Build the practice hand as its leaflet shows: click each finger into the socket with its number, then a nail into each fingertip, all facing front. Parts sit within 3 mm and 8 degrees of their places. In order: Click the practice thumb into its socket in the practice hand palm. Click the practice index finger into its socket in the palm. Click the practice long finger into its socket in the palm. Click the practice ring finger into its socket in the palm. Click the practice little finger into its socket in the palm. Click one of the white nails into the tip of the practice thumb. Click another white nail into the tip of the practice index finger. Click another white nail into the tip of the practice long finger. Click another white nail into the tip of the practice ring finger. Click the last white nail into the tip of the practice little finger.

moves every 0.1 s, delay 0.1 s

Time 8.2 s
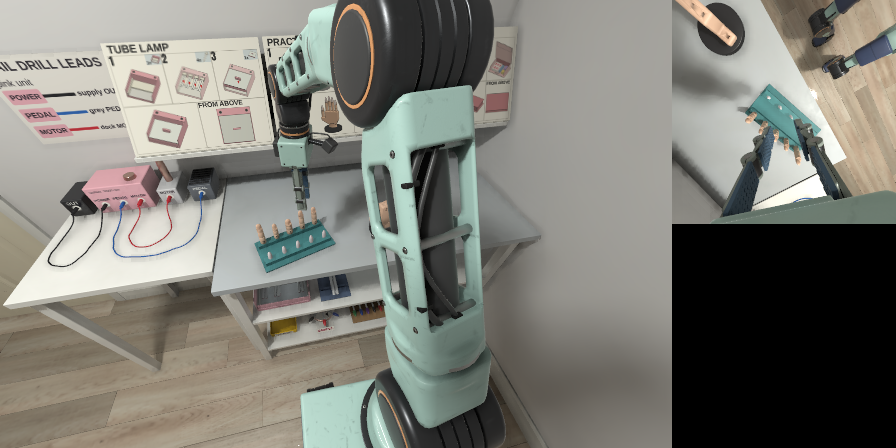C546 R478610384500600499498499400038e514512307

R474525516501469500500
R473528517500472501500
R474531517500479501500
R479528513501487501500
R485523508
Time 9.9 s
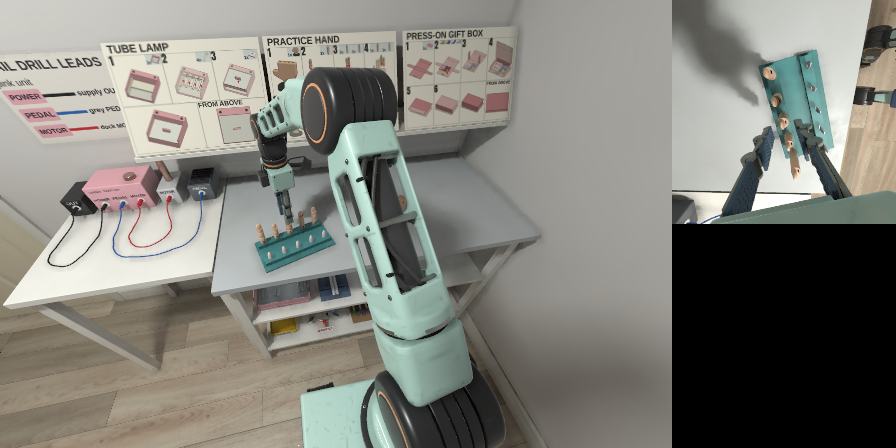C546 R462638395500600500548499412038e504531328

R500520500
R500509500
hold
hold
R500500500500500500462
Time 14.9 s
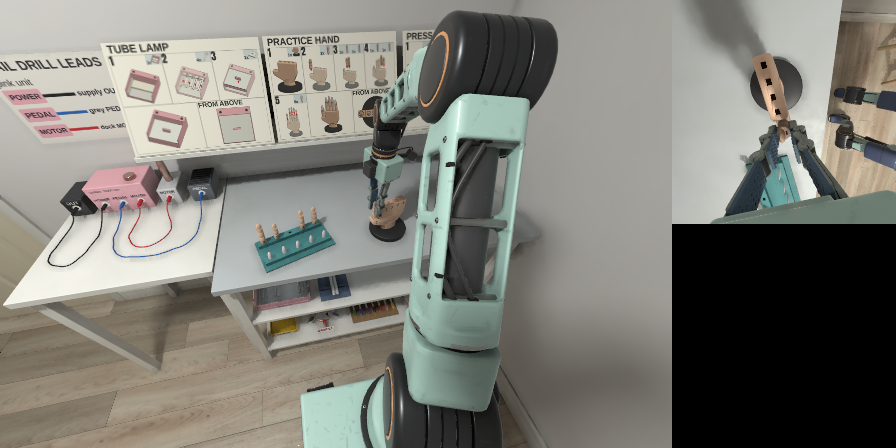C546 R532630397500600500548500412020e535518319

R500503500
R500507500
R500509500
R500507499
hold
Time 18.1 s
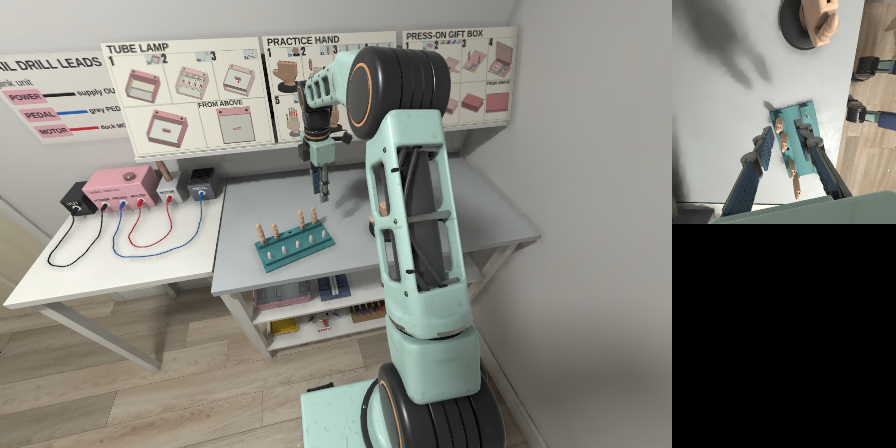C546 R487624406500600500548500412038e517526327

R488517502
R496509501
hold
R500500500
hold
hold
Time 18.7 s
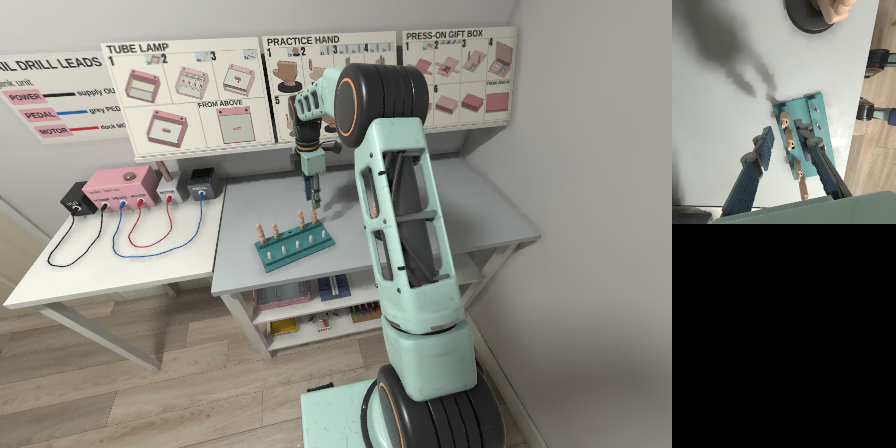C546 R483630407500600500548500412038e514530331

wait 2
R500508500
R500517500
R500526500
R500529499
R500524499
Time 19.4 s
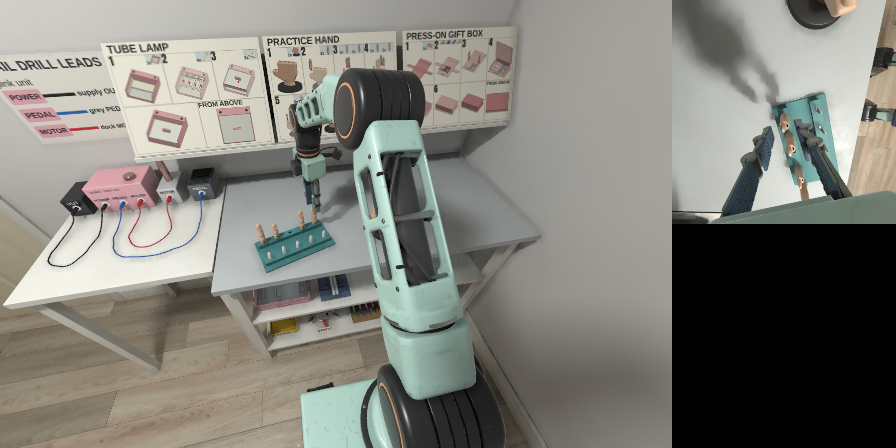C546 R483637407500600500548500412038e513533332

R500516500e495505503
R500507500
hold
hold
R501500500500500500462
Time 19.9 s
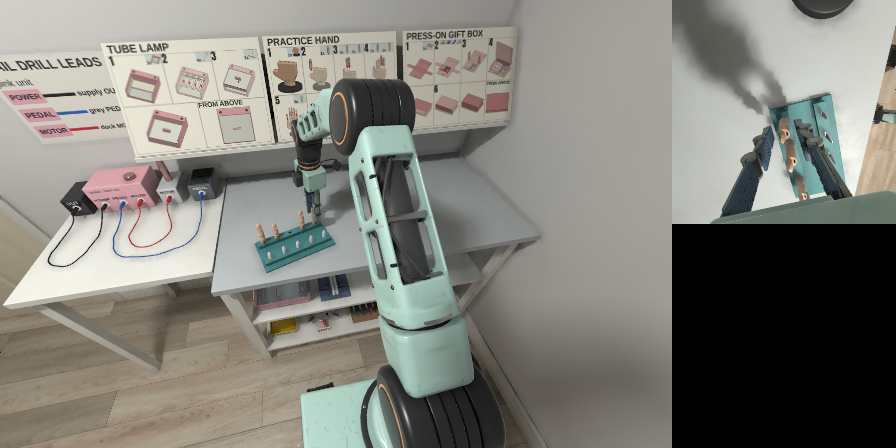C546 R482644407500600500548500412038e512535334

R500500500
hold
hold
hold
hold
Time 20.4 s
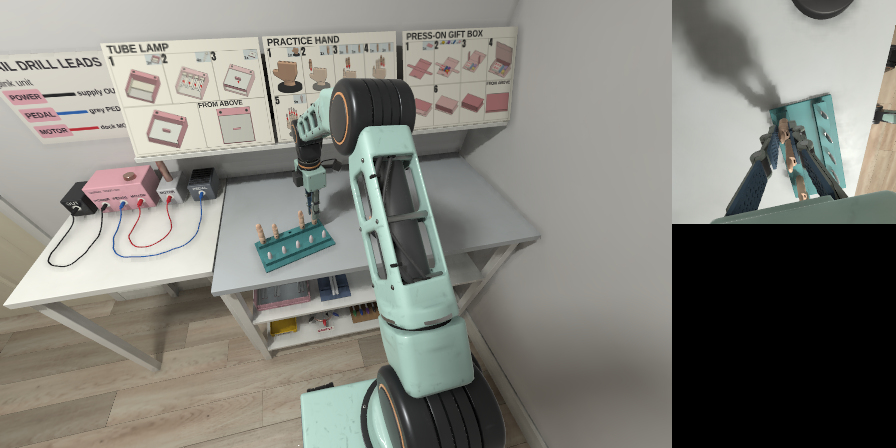C546 R482644407500600500548500412017e512535334

hold
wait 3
R500492500
R501482500
R507468500
R515459499
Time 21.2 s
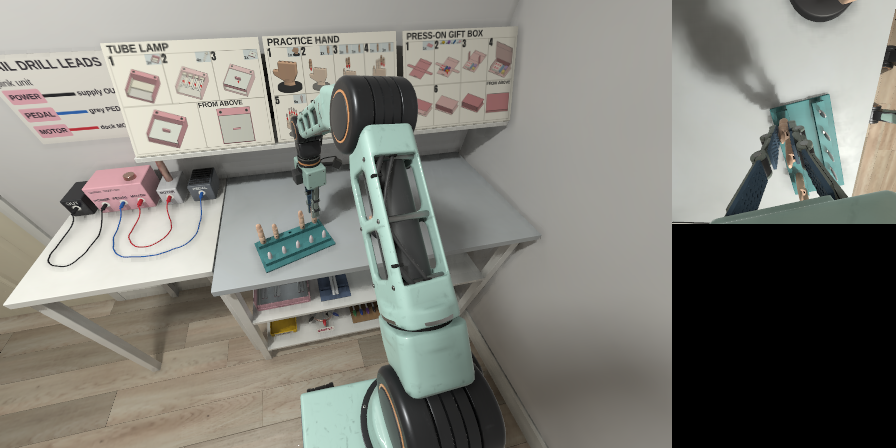C546 R483641407500600500548500412017e512534333

R526458498
R535460497
R541464496
R544467495
R546470495
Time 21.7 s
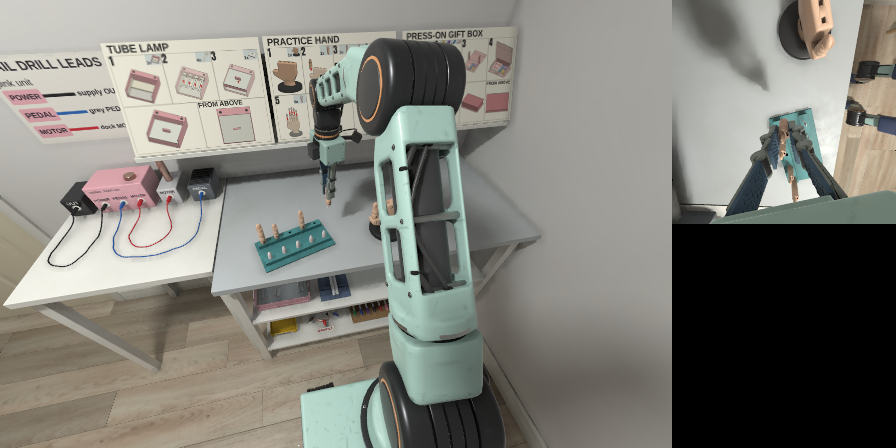C546 R498620405499600501548501412017e521523325

R547472495
R549475495
R549477496
R550481496
R547487495
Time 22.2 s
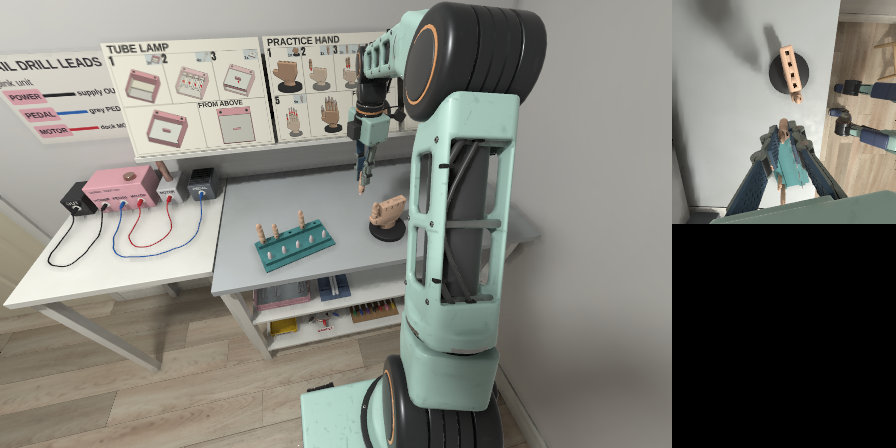C546 R523605403500600500548501412017e532516317

R536497496
R522504498
R509505499
R503502500
hold
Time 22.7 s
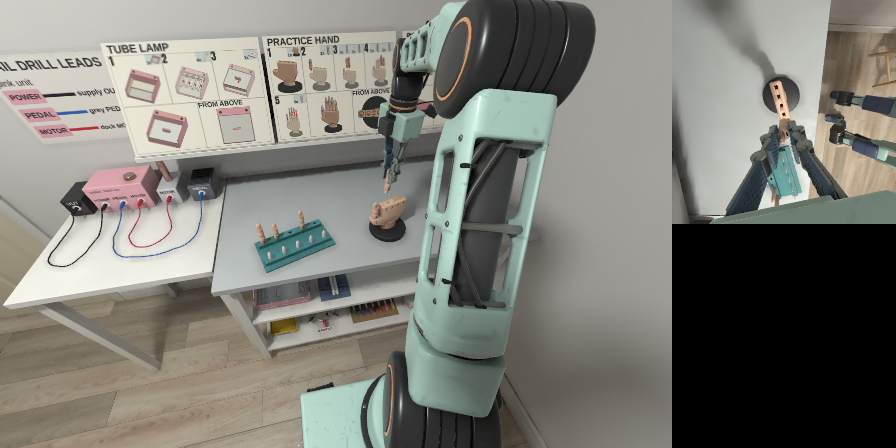C546 R539603401500600500548500412017e537515315

R500500500500499500500
hold
hold
hold
R499508500
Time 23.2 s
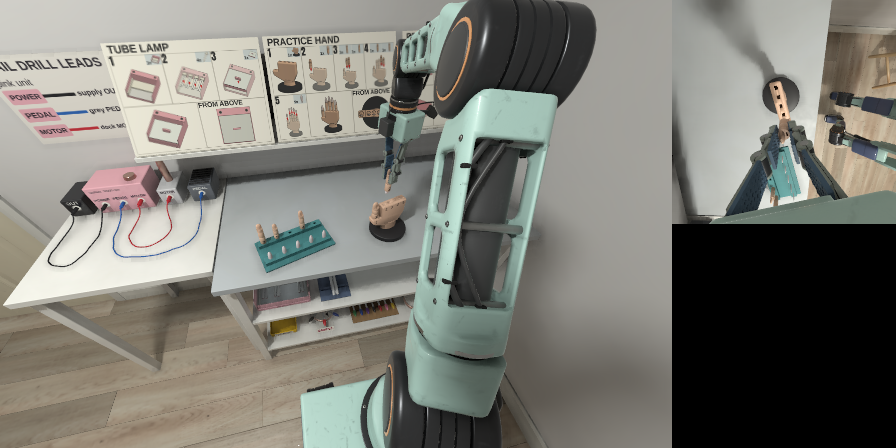C546 R540603401500600500549500413017e537515315

R499517500
R500524500
R500524500
R500519500
R500512500
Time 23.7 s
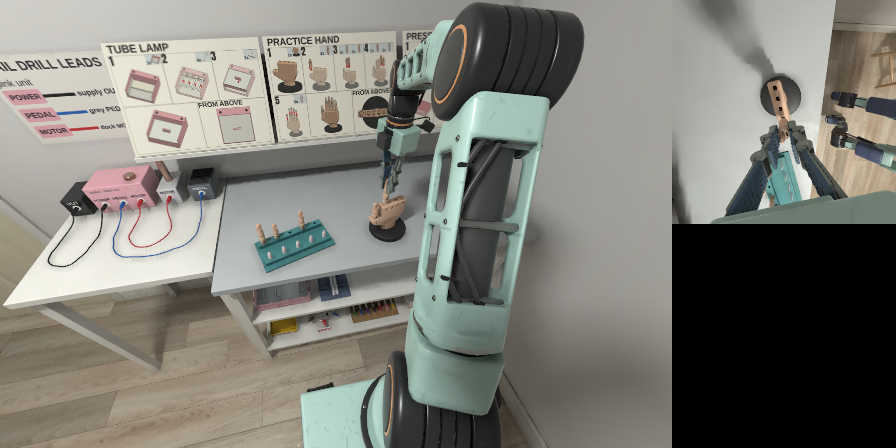C546 R539613401500600500549500413017e537517317

R500506500
hold
hold
hold
R500503500
R500506500
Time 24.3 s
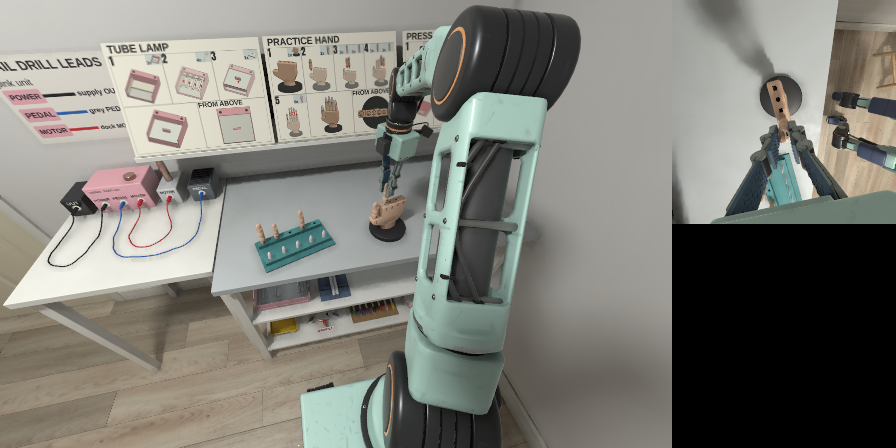C546 R539615401500600500549500413017e538517318

R500508500
R500506499
R500504499
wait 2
R501501499
R501499499
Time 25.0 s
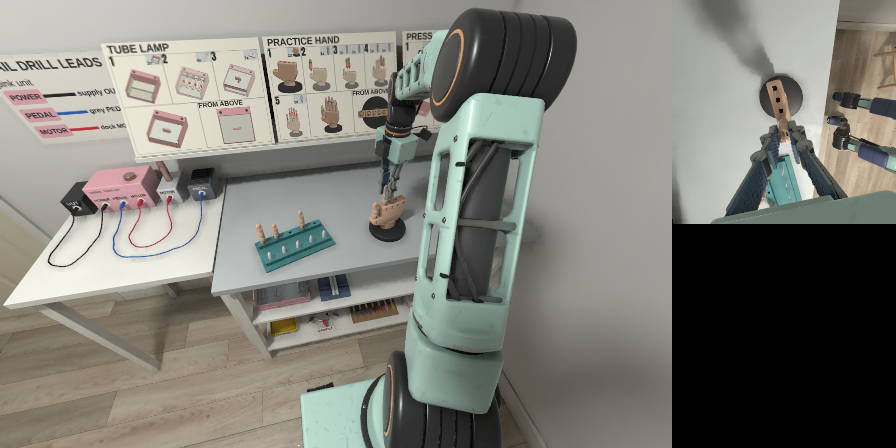C546 R539617401500600500549500413017e538518319

R500498499
hold
hold
R501498499500500500517
hold
R500499500
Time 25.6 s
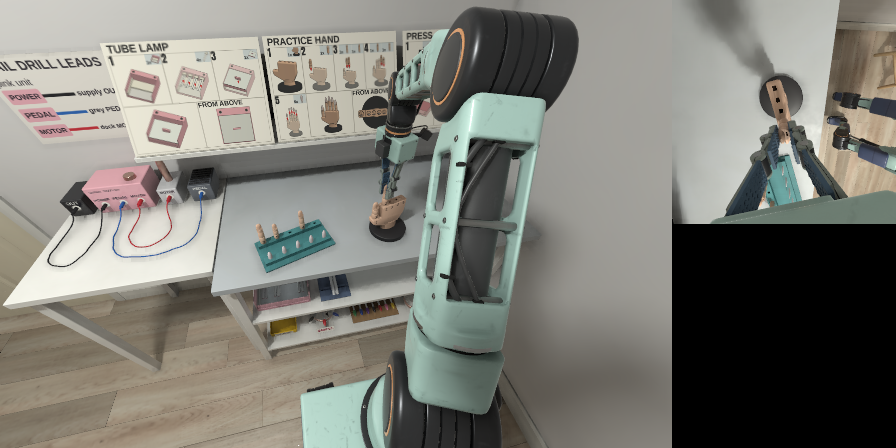C546 R539617401500600500549500413020e538518318

hold
R500495500
R500486500
R496475500
R490464499
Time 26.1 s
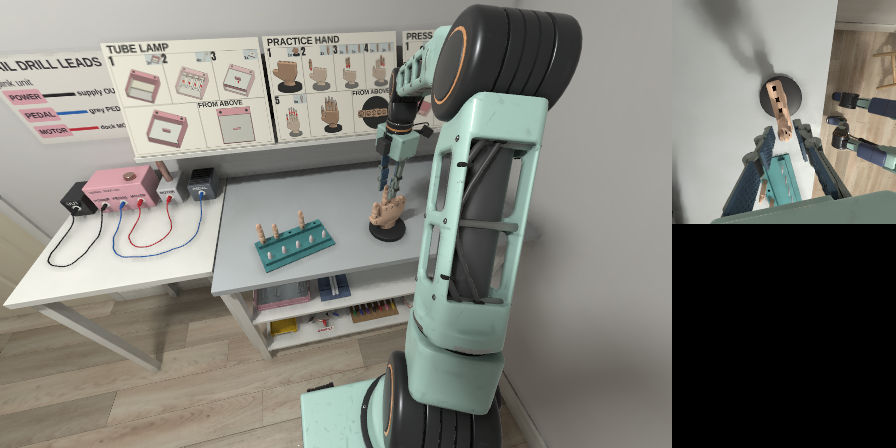C546 R539614401500600500549500413034e538517317

R479462497
R465472494
R454484493499500500504
R449494491
R449501491
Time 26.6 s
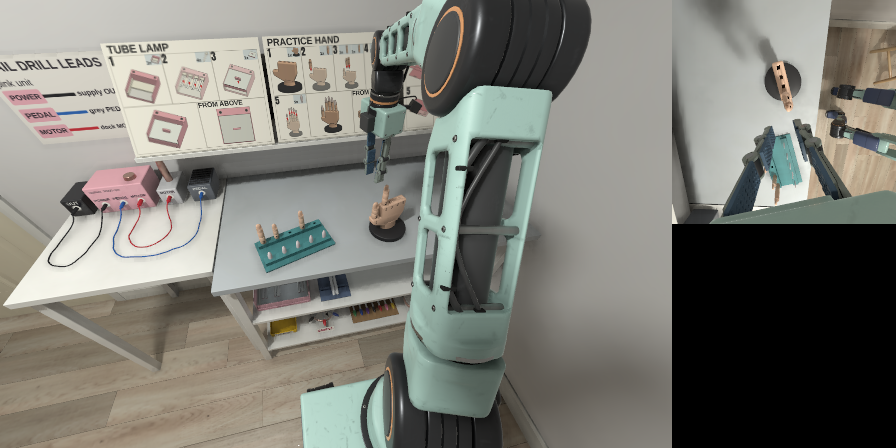C546 R525599399500600500549500413037e532513313

R448505491500501500500
R448508492
R450511492
R450514492
R451515492
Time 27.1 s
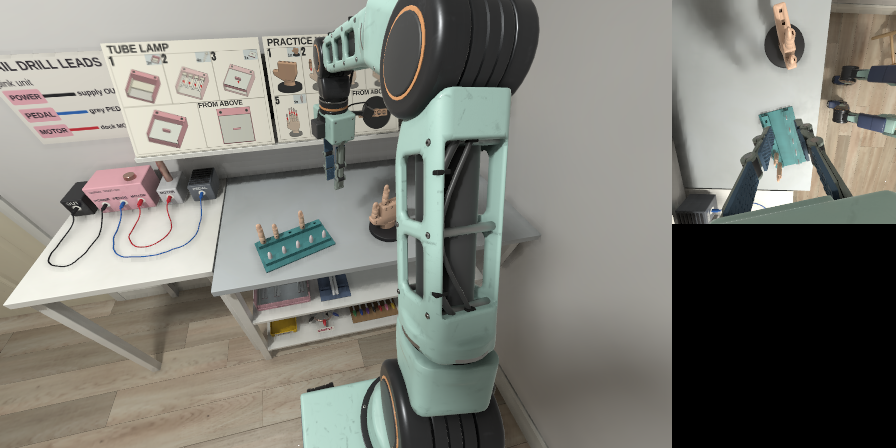C546 R497602394500600500548500412038e523513312

R452516491
R451518492
R452520492
R452521492e475511507
R454521493
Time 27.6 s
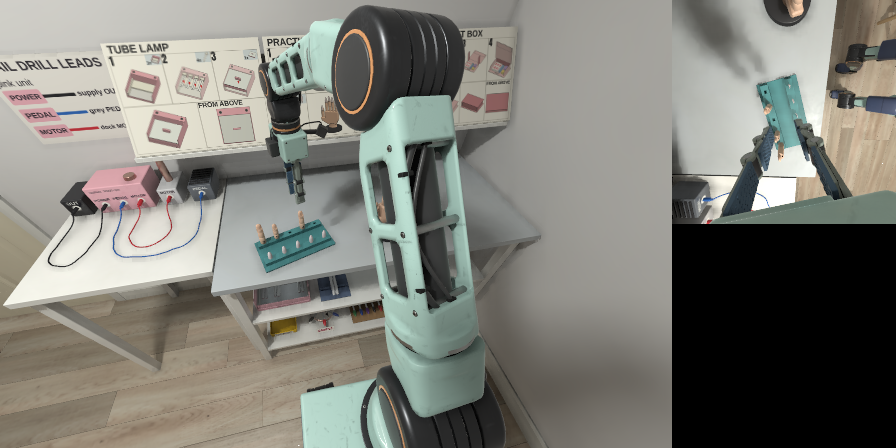C546 R471611390500600500548500412038e513518316

R454523492
R458525493
R460528493
R469525495
R482520497
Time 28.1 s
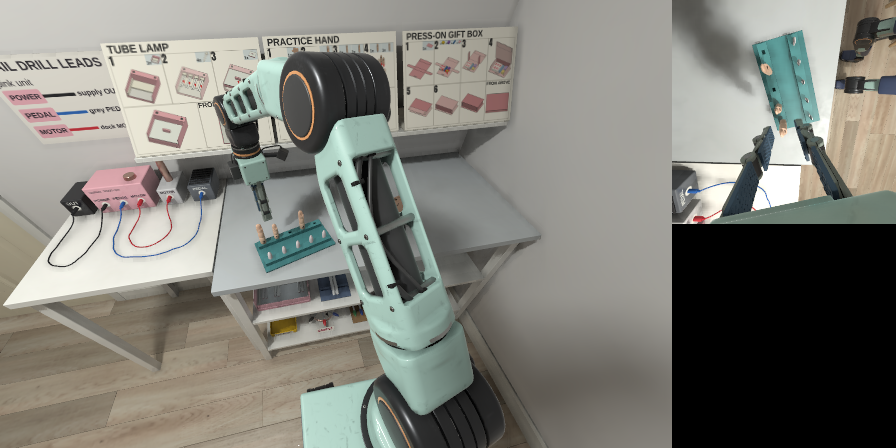C546 R447624386501600500548500412038e499526321

R492513499
hold
R500501500
hold
R500500500
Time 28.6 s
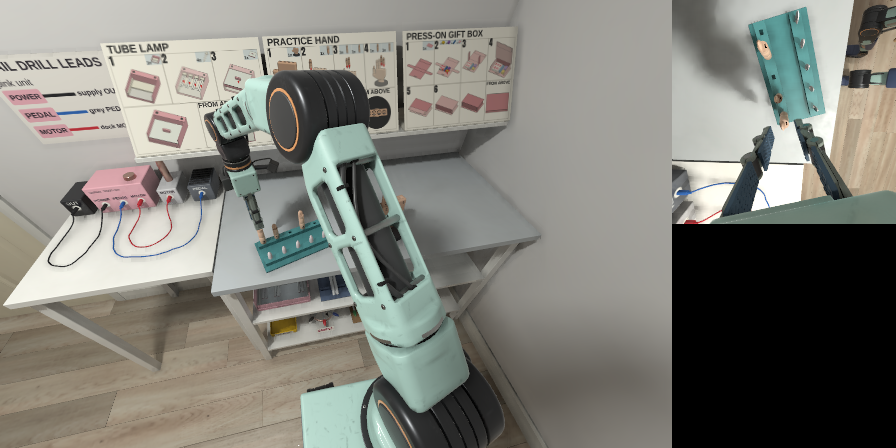C546 R442630385500600500548500412038e496530323

hold
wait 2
R500506500
R500514500
R500521500
R500523500
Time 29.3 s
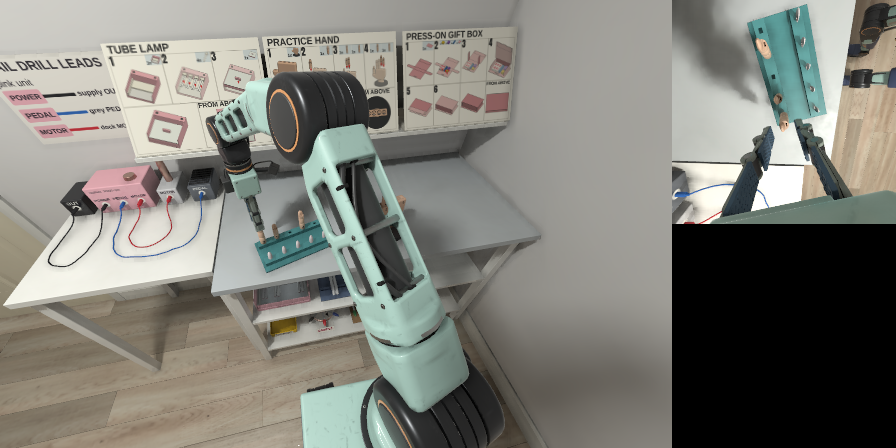C546 R442633385500600500548500412038e495531324

R500520500
R500513500
R500507500
hold
hold
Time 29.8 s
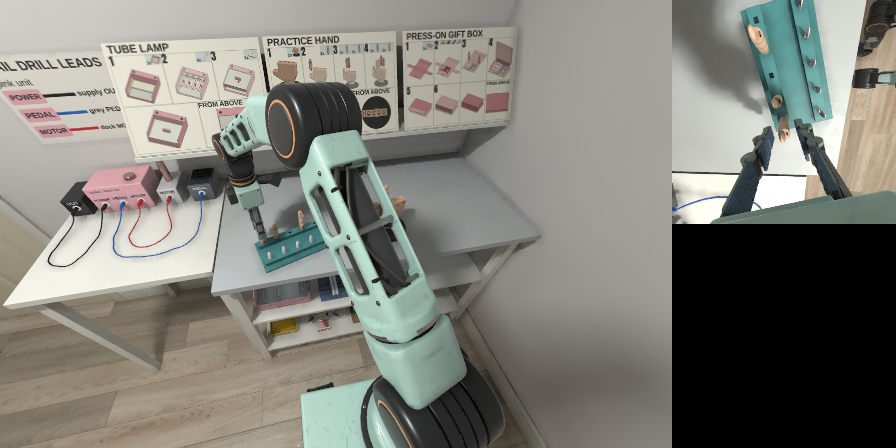C546 R442642385500600500548500412038e494534326

R500499500500501500462
hold
hold
hold
hold
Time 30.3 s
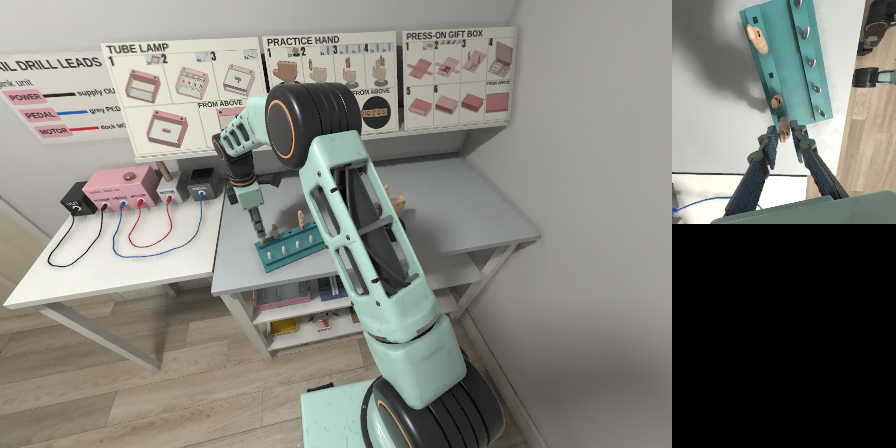C546 R442642385500600500547500412018e494534326

hold
hold
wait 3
R500493500
R501483500
R503469501
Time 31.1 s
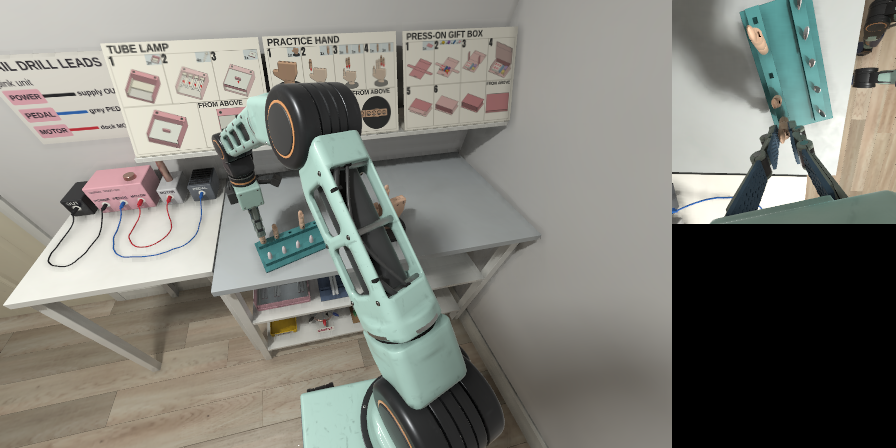C546 R442641385500600500547500412017e494533325

R506459502
R514455502
R523456504
R531459506
R535463507499499500500
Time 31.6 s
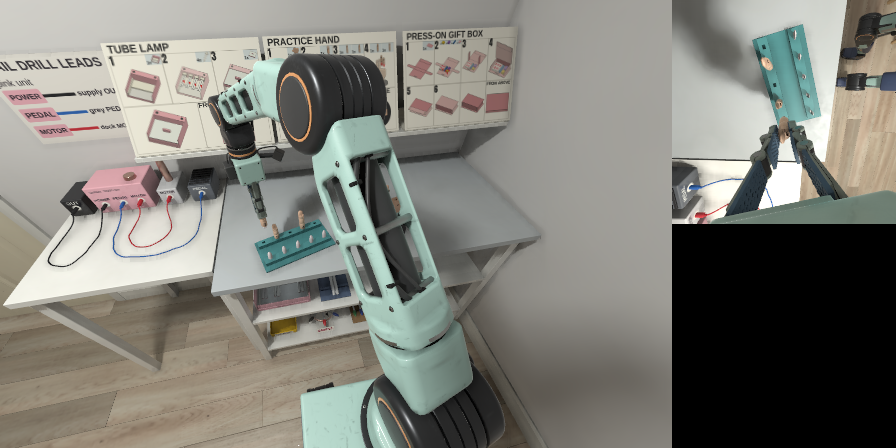C546 R448620386500600501547501412017e501525320

R539468507
R543471508
R545475509
R547477509
R547480508
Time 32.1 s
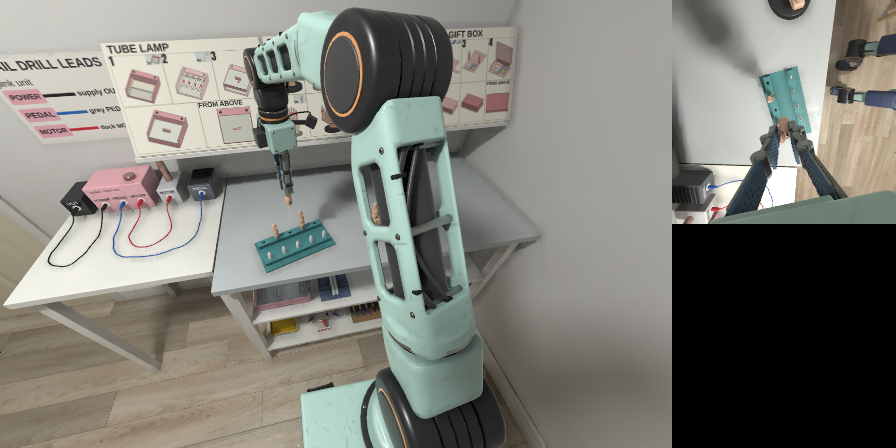C546 R470603390499600500548500412017e513517315

R548481509
R549484509
R550485510500499500500
R550487509
R551489510
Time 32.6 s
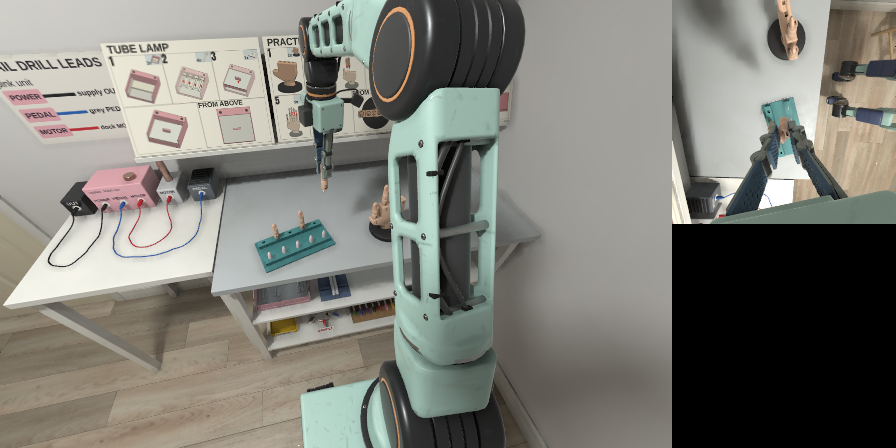C546 R496593395499600500549500413017e523513312

R551491510
R551493510500500499500
R551495509
R551497509
R549502509
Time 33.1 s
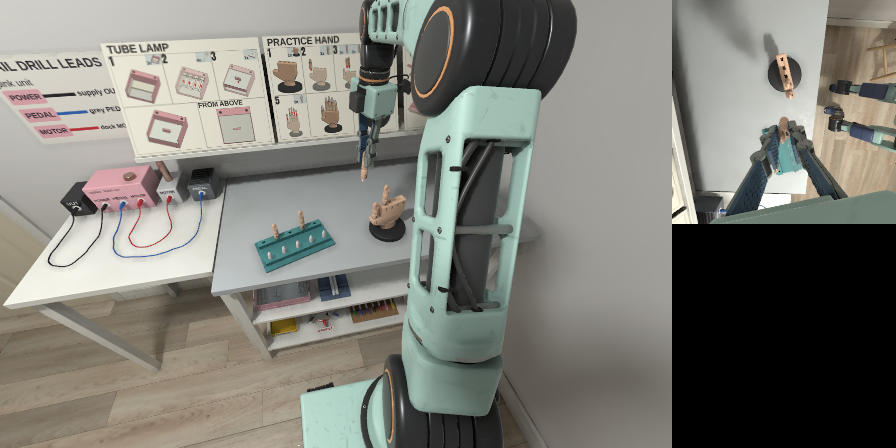C546 R524588400499600500549500413017e532514313

R545506509
R531510506
R518511503
R507508501
hold
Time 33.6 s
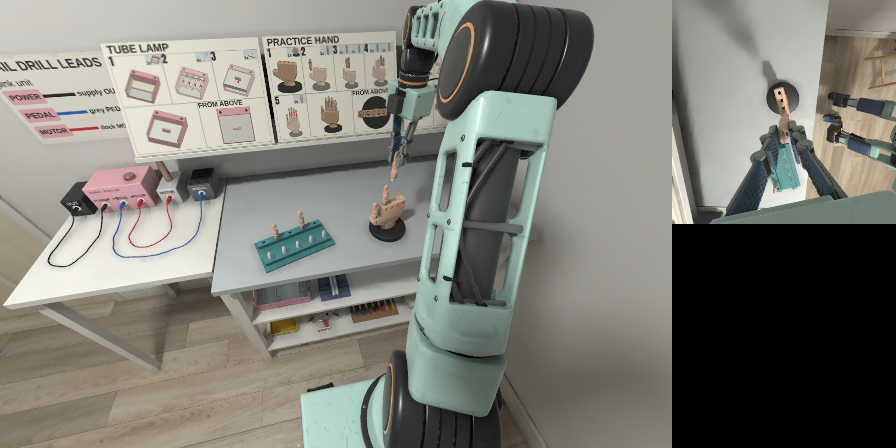C546 R544592404499600499549500413017e539517317

hold
hold
hold
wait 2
R500508501
R500517501
